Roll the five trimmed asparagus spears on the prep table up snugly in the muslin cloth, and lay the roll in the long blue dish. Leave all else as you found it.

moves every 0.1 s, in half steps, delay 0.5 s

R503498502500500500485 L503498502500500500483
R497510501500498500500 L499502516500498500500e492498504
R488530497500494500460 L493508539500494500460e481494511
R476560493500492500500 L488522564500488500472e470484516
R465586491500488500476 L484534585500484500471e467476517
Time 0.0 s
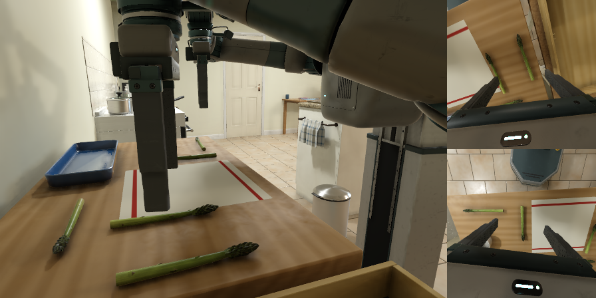C514 R484518456500600500509500400128e490465540 L479532330500600500509500400128e549499295

R461602491499486502500 L482548592500482500500e462474521
R460608488499484502481 L483554587500482500486e464482522
R463604487499484502500 L485560577500484500500e463500526
R466594489499486502490 L487564566502488501493
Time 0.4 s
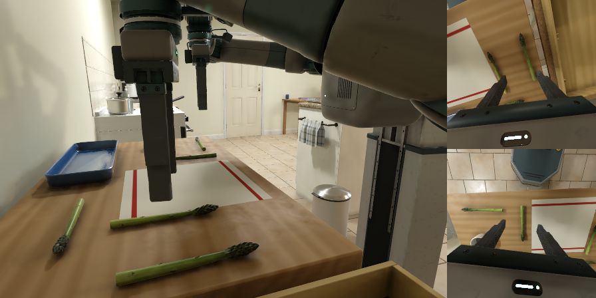C514 R482521456500600500511500401088e490466539 L478533333500600500511500401083e548498295

R471578493499488502500 L489560553
R477562494499490502500 L492552540
R488542497 L495534526
hold
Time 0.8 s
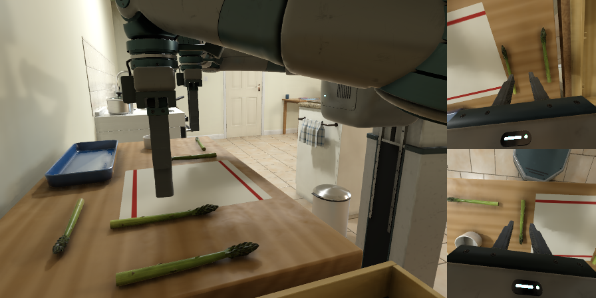C514 R476538454501600500519500402044e488476538 L475541348501600499521499402041e542494299

hold
hold
hold
R501498503 L501498503
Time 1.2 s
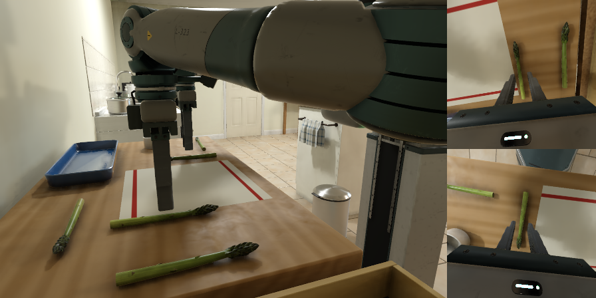C514 R471551452501600500526500404034e488485535 L472552356501600500525500403034e537498302

R501500503500500500503 L501500503500500500503
R501506503 L502506504
R501514503500500500497 L503512502499500502497
R501520503 L503516502
R501522503499500502496 L504518501499500502497
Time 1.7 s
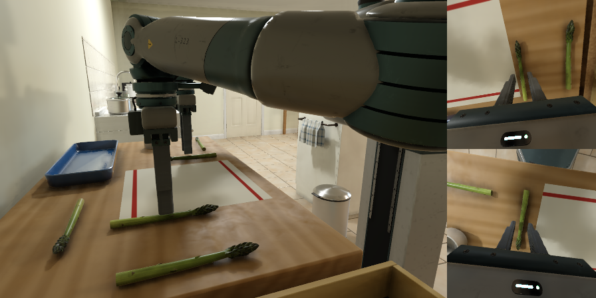C514 R470553452500600500527500404034e488486535 L472553357500600500525500403034e537499303

R502522504 L504518501500500500496
R502520504 L504518501
hold
hold
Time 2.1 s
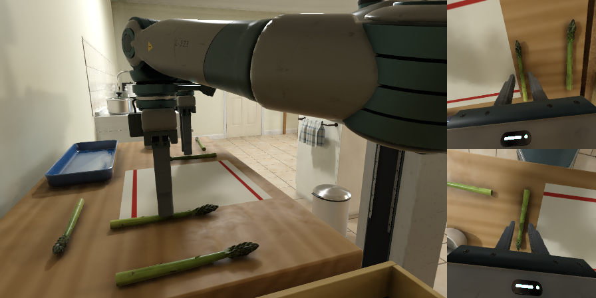C514 R470554452500600500527500404034e488487535 L472554357500600500525500403036e537500303

hold
R502500501500500500497 L501498503500500500497
hold
R502500501500500500497 L501498503500500500497
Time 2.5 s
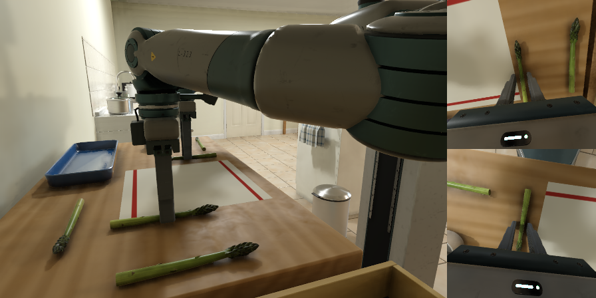C514 R470558452500600500527500404030e488489536 L473558357500600500525500403030e538501303

hold
R503498502500500500497 L502496501499500502497
hold
R502498504500500500497 L503496502500500500497
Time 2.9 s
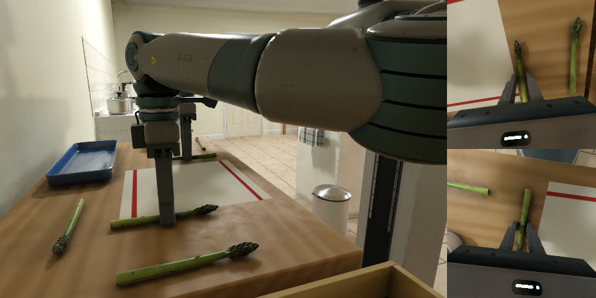C514 R470559452500600500527500404027e488490536 L473559357500600500525500403027e538502303

R501498503 L503498502
R501498503500500500497 L502498501500500500497
R502498501 L502498501
R502498501500500500497 L502498501500500500497
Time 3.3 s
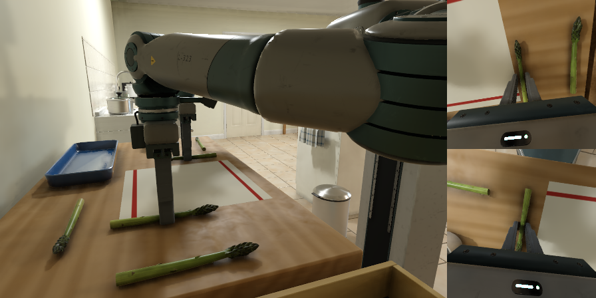C514 R470559452500600500527500404021e488490536 L472559357500600500525500403021e538502303

hold
R502498501499500502497 L502498501500500500497
hold
hold
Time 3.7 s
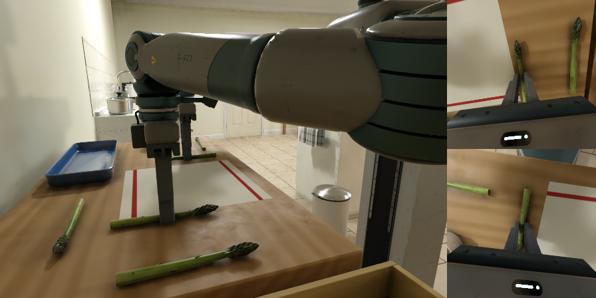C514 R470559452500600500527500404015e488490536 L473558357500600500525500403015e538502303

R502498501500500500500
L503498502500500500497
hold
hold
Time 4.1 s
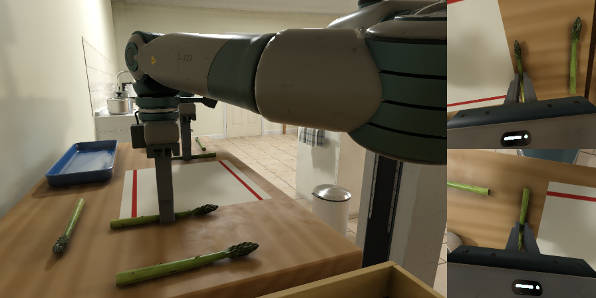C514 R470559452500600500527500404012e488490536 L473559357500600500525500403010e538502303

hold
hold
R503498502
R505496503 L502496504
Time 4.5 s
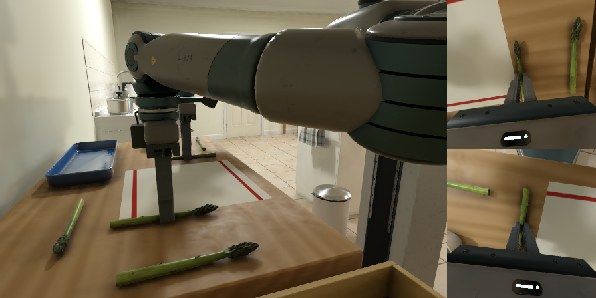C514 R470559452500600500527500404011e488490536 L473559357500600500525500403010e538502303

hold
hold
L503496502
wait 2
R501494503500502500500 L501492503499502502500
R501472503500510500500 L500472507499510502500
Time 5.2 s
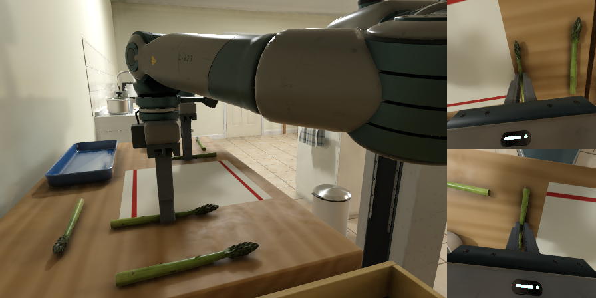C514 R470559452500600500527500404011e488490536 L473558357500600500525500403010e538502303

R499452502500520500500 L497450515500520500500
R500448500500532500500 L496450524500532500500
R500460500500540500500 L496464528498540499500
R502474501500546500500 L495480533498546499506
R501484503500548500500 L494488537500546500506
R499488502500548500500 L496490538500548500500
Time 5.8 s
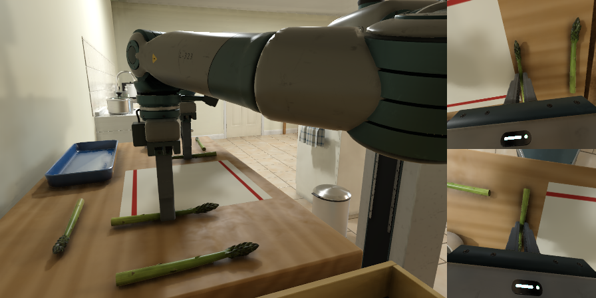C514 R470557453500600500525500403011e488489536 L473557357500600500524500403010e538501303

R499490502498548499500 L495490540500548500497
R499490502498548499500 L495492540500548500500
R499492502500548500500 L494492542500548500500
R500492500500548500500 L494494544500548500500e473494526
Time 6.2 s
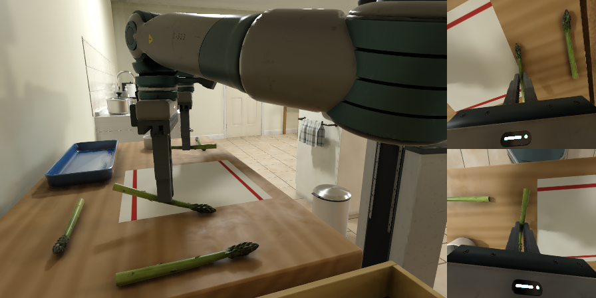C514 R470550452500600500504500400011e488486536 L472551362500600500503500400011e534498305

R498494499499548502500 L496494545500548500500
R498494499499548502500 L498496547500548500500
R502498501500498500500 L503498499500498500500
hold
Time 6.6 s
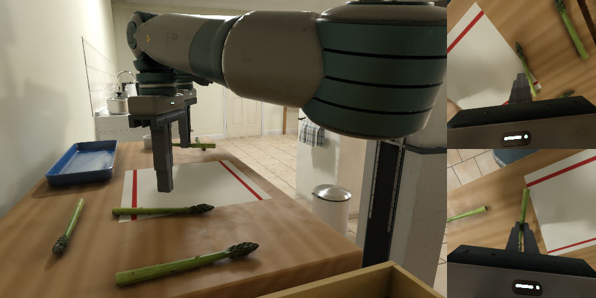C514 R469549452500600500476500403011e488485536 L470549368500600500475500403000e530498309

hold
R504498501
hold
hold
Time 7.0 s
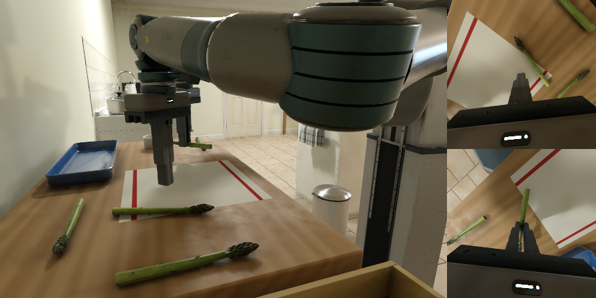C514 R469548452500600499450499414011e488485535 L469549375500600500449500414000e525497313

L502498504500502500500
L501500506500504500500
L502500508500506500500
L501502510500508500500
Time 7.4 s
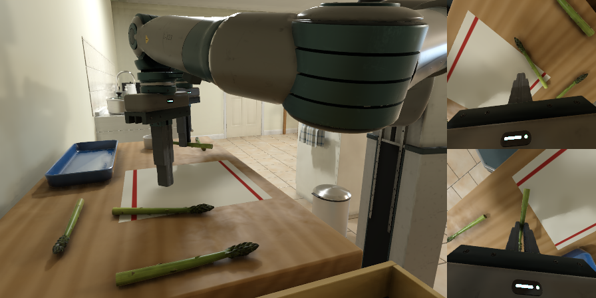C514 R469548452500600500457500410011e488485535 L470549373500600500455500411000e526497312

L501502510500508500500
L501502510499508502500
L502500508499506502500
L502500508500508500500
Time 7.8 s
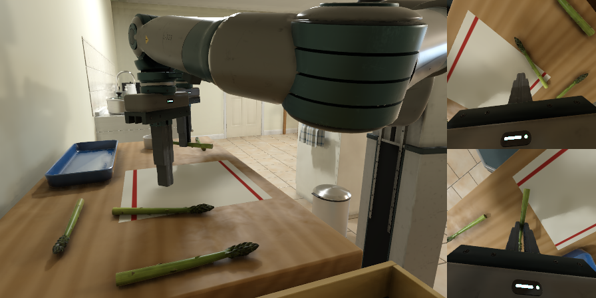C514 R469548452500600500457500410011e488485535 L469549373500600500455500411000e526497312

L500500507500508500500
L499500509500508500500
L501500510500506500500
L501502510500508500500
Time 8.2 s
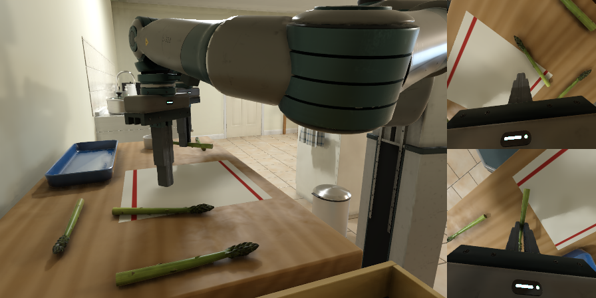C514 R469548452500600500457500410011e488485535 L469550375500600500451500413000e526498313

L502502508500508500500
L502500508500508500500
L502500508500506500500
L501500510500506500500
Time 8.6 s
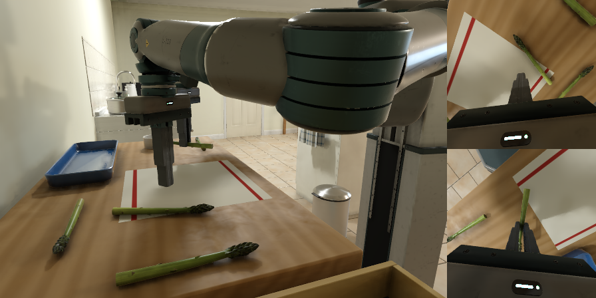C514 R469548452500600500457500410011e488485535 L469550376500600500447500415000e525498314

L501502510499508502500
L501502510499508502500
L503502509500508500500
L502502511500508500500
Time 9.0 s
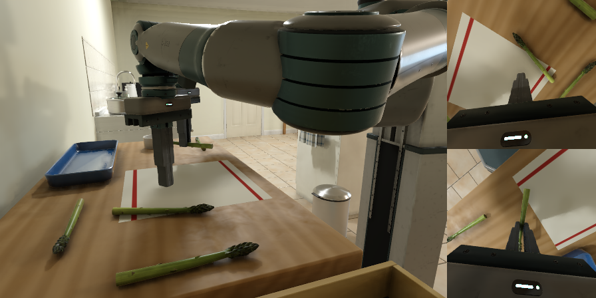C514 R469548452500600500457500410011e488485535 L469551377500600500443500418000e524498315

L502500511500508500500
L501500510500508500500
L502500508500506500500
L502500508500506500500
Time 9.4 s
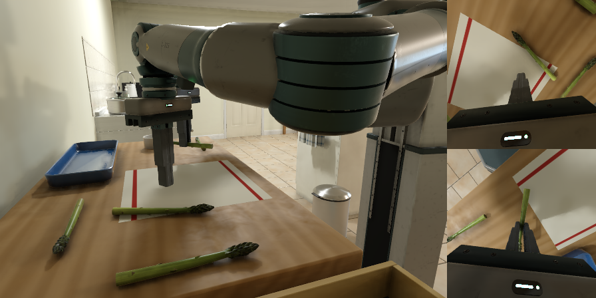C514 R469548452500600500457500410011e488485535 L468551379500600500440500420000e523498316

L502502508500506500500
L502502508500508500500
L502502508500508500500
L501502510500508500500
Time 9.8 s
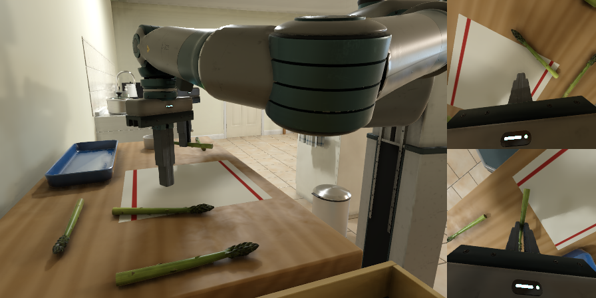C514 R469548452500600500457500410011e488485535 L468552380500600500436500423000e523499316

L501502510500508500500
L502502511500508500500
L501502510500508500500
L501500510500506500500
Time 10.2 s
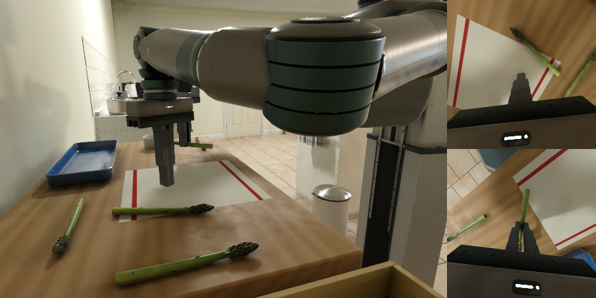C514 R469548452500600500457500410011e488485535 L468552381500600500433500426000e522499317

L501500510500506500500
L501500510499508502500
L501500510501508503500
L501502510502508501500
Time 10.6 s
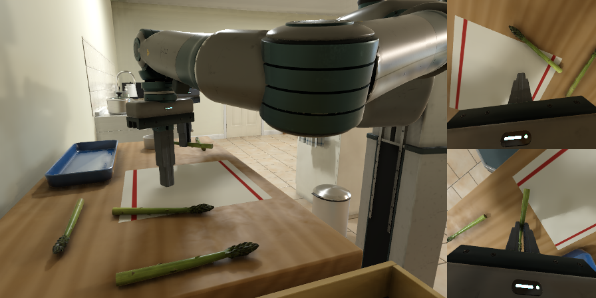C514 R469548452500600500457500410011e488485535 L468553383500600500430500429000e521499318

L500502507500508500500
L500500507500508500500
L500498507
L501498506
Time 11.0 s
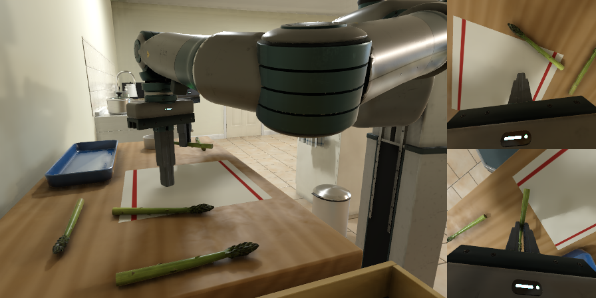C514 R469548452500600500457500410011e488485535 L468553384500600500427500432000e520500319

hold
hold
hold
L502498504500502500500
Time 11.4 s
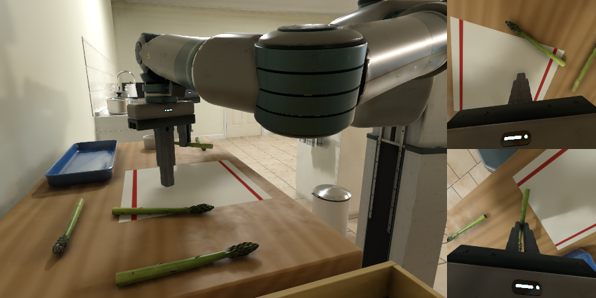C514 R469548452500600500457500410011e488485535 L468554386500600500424500435000e520500320

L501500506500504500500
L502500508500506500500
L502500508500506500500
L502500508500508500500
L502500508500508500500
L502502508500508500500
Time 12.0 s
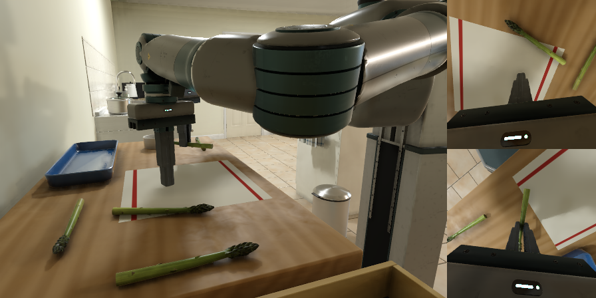C514 R469548452500600500457500410011e488485535 L468554386500600500423500436000e520500320

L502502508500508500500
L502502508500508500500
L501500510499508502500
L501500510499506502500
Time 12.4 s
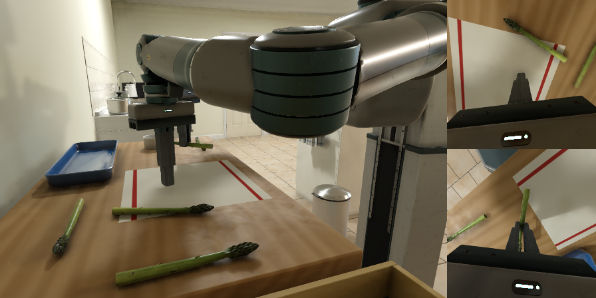C514 R469548452500600500457500410011e488485535 L467554387500600500421500439000e519500321

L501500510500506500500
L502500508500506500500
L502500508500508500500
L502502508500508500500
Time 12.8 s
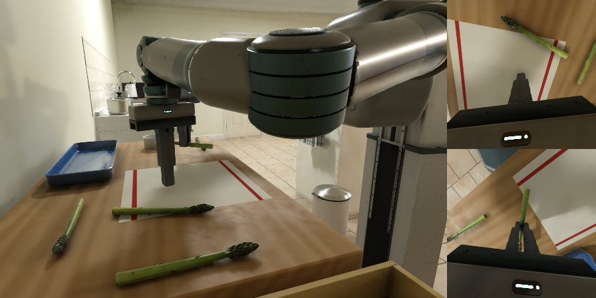C514 R469548452500600500457500410011e488485535 L467555389500600500418500443000e518500322

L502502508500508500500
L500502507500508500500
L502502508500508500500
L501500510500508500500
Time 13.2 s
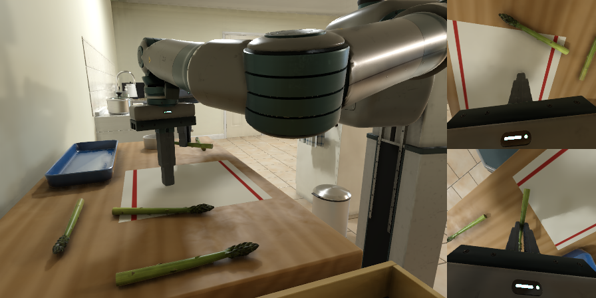C514 R469548452500600500457500410011e488485535 L467555390500600500416500446000e518501323

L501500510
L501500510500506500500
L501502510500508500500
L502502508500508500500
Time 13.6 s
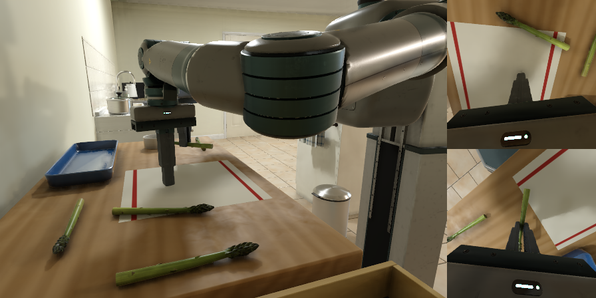C514 R469548452500600500457500410011e488485535 L467556391500600500413500451000e517501324

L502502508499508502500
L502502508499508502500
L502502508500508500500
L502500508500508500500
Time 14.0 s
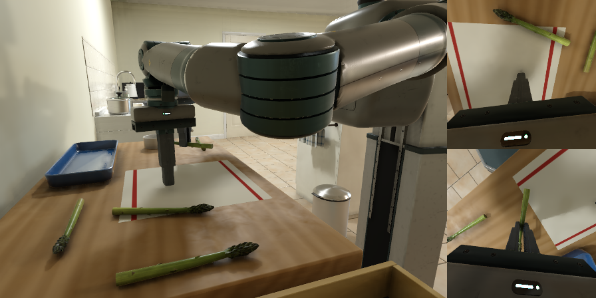C514 R469548452500600500457500410011e488485535 L467556393500600500411500454000e516501325

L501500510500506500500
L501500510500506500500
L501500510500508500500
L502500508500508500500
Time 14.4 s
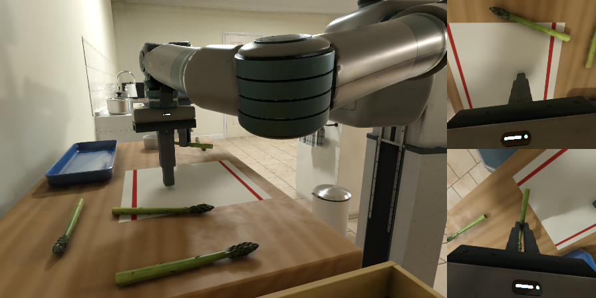C514 R469548452500600500457500410011e488485535 L467557394500600499409499458000e516501326

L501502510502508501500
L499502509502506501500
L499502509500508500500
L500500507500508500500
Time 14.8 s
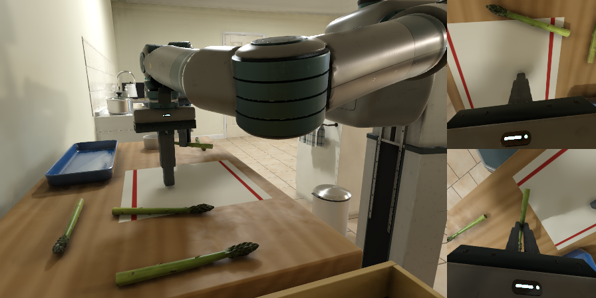C514 R469548452500600500457500410011e488485535 L466558396500600500407500462000e515501327

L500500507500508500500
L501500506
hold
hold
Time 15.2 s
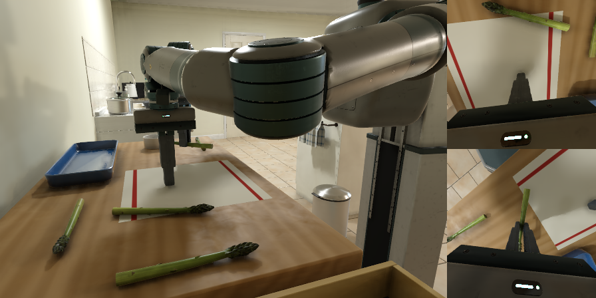C514 R469548452500600500457500410011e488485535 L466558397500600500406500466000e515502328

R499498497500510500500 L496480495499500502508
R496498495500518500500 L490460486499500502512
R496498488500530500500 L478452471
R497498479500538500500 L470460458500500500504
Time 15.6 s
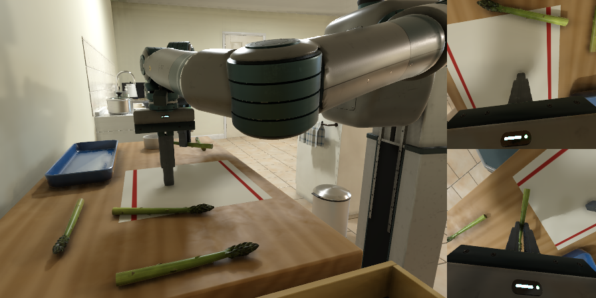C514 R469548452500600500457500410011e488485535 L466558398500600500404500471000e514502329

R498498470500542500500 L460474445
R499500461500542500500 L452486435500500500504e504478486
R501500455499544502500 L448492422
R503498449499544502500 L444492415500500500504
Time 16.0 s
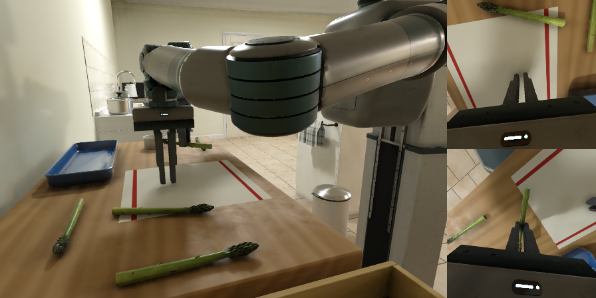C514 R469548452500600500453500412011e488485535 L465556398499600500404499471012e514501329

R503498445499544502500 L441492408
R504500440500542500500 L440494407499498502503
R504502436500540500500 L440494410
R508504431500536500500 L441494415499498502504
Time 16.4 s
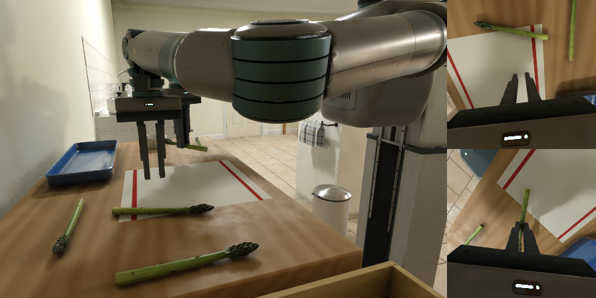C514 R468548448500600500434500425011e486485530 L459551389500600500404500471020e515497326

R513504415499530502500 L444492422
R516504400499524502500 L448494430499500502500
R519508388499522502500 L457506442
R519510388500522500500 L465520455
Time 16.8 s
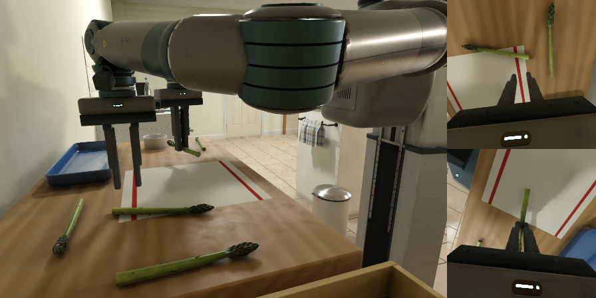C514 R468548438500600500417500444011e485486522 L449550374500600500404500471027e516494323

R519518400499518502500 L475532469
R517524417499512502500 L482536481499500502504
R513530441 L489526491
R509532461
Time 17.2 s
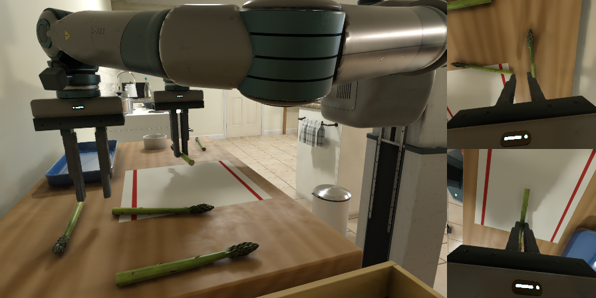C514 R470549424500600500408500461011e484486508 L439550360500600501405501470031e516492324

R506522480 L499502502499500502497
R506512492
hold
hold
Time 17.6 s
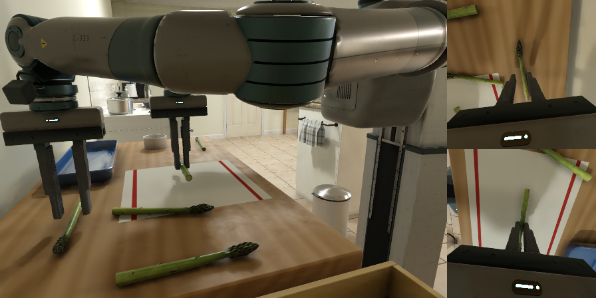C514 R473552407500600500404500471011e485488491 L434554353500600500405500470032e514493326

R502498501
R502498501498502499500
hold
hold
